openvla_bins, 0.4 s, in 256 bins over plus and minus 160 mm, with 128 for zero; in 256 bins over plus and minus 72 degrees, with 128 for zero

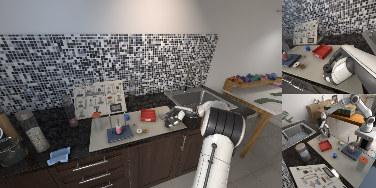R 201 208 859, -68 72 12, -31 -44 84, 18, tips 22 40 176, 22 93 177, 10 63 89, -14 61 80, -31 60 72. Camera 618, 0 -89 -46

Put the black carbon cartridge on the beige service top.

128 131 129 128 128 128 4 128 128 128 128 128 128 128 128 128 128 128 128 128 128 128
